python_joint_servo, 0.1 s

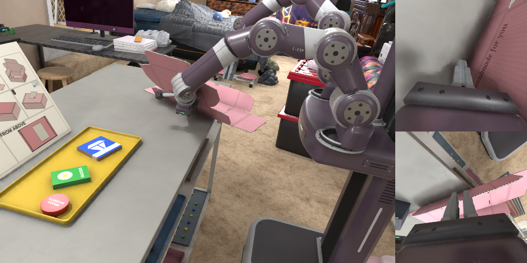R joints 20 17 26 89 21 50 -92, 466 -268 899, 10 26 -96, -85 52 6, 15. L joints 0 34 41 61 -118 -54 -40, 556 28 838, 13 -71 -69, 0 -69 72, 0. Torso joints 602. Base. Camera 287 979 1283, 20 -86 -47, -96 -27 10
right.servo_j([0.343, 0.300, 0.449, 1.549, 0.369, 0.872, -1.598])
right.gripper.move(0.015)
left.servo_j([-0.003, 0.601, 0.711, 1.061, -2.062, -0.945, -0.693])
left.gripper.move(0.000)
torso.move(0.602)
base.move(0.000, 0.000, 0.000)

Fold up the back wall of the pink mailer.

right.servo_j([0.353, 0.295, 0.451, 1.564, 0.413, 0.872, -1.493])
